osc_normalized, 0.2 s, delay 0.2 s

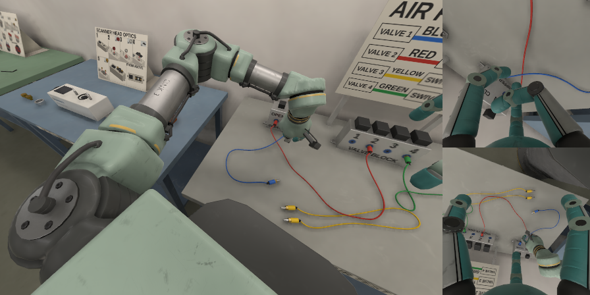R 363 -122 385, 0 0 -100, 0 100 0, 142, tips 0 -82 147, 71 41 147, -71 41 147. L 571 90 104, 35 0 -94, -94 1 -35, 28, tips 0 -28 102, 16 -9 147, -17 -9 147. Base. Head 36 49. Camera 89 46 541, 52 39 -76, 59 -80 0

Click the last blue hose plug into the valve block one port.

[0.000, 0.000, 0.000, 0.000, 0.000, 0.000, -1.00, 0.000, 0.000, 0.000, 0.000, 0.000, 0.000, 0.000, 0.000, 0.000, -0.270, -0.017, -0.055, -0.010, -0.002, -0.277, 0.61, 0.000, 0.000, 0.000, 0.000, 0.000, 0.000, 0.000, 0.000, 0.000, 0.000, 0.000, 0.000, 0.000, 0.000]
